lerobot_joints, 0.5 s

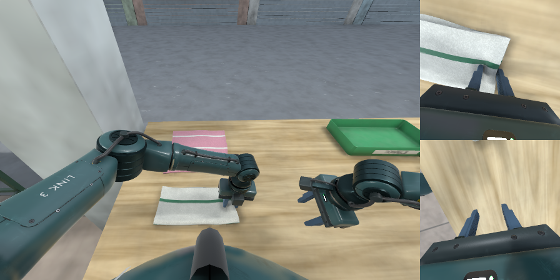R joints 77 81 -101 135 -112 62 -32, 327 -272 918, 18 15 -97, 98 -2 18, 51. L joints 74 -6 -109 72 78 -75 82, 402 -74 815, 1 11 -99, -1 -99 -11, 30. Torso joints 446. Base. Head 0 42. Camera 112 0 1381, 74 0 -67, 0 -100 0
{"right_j1.pos": 77.1, "right_j2.pos": 81.3, "right_j3.pos": -100.5, "right_j4.pos": 134.8, "right_j5.pos": -112.2, "right_j6.pos": 62.2, "right_j7.pos": -32.1, "right_grip.pos": 46, "left_j1.pos": 74.4, "left_j2.pos": -6.1, "left_j3.pos": -109.1, "left_j4.pos": 71.8, "left_j5.pos": 78.2, "left_j6.pos": -75.2, "left_j7.pos": 82.2, "left_grip.pos": 27, "t1.pos": 446.3, "forward.pos": 0.0, "left.pos": 0.0, "turn_left.pos": 0.0, "pan.pos": -0.1, "tilt.pos": 42.1}

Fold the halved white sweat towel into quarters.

{"right_j1.pos": 77.2, "right_j2.pos": 81.3, "right_j3.pos": -100.5, "right_j4.pos": 134.8, "right_j5.pos": -112.1, "right_j6.pos": 62.2, "right_j7.pos": -32.1, "right_grip.pos": 46, "left_j1.pos": 74.2, "left_j2.pos": -5.7, "left_j3.pos": -109.2, "left_j4.pos": 71.8, "left_j5.pos": 78.3, "left_j6.pos": -75.2, "left_j7.pos": 82.0, "left_grip.pos": 19, "t1.pos": 446.1, "forward.pos": 0.1, "left.pos": 0.1, "turn_left.pos": 0.0, "pan.pos": -0.1, "tilt.pos": 42.1}
